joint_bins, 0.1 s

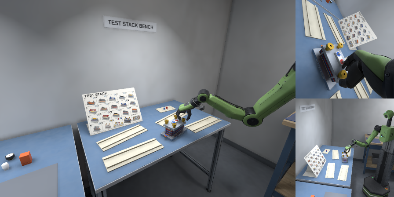R joints 20 13 96 -78 -5, 585 -283 116, 0 -26 -96, 100 0 0, 35, tips 14 22 124, 24 72 126, 7 72 125, -10 41 66. Torso joints 790. Base. Camera 539 613 559, 32 -89 -32, -94 -34 1

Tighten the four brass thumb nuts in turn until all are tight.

128 128 128 129 128 93 128 128 128 128 128 128 128 128 128 128 128 128 128 128 128 128
